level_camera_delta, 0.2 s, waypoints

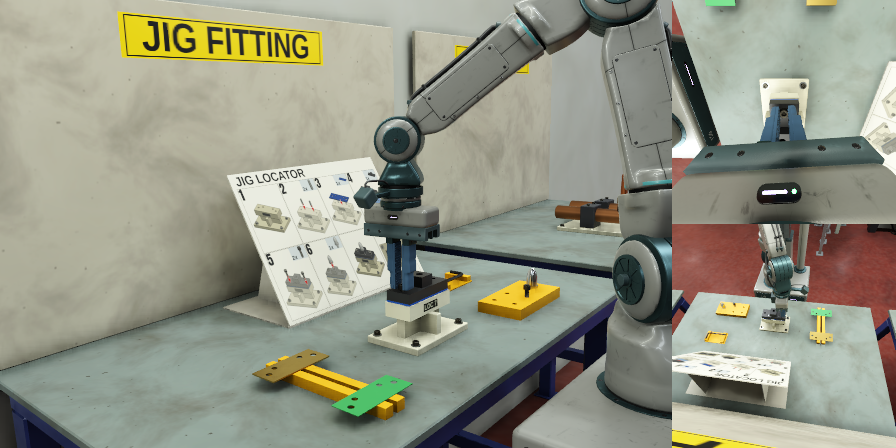R 95 271 939, 0 100 -1, -80 0 60, 11. Camera 376, -1 18 98, 100 4 0

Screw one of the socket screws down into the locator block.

R501500502500556498489
